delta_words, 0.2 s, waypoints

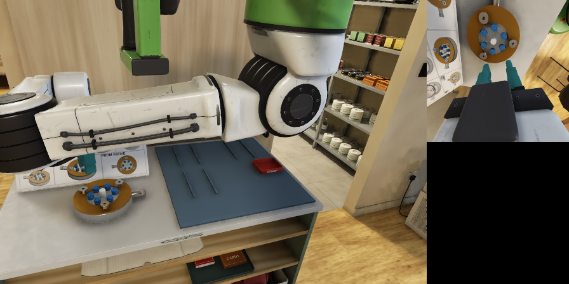R -324 448 659, 0 100 0, 67 0 -74, 36. Base. Camera 1463, 3 47 88, 100 -7 0

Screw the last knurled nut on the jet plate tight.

R right 6 up 17 near 16 tipaway 0 open 40 B500500500
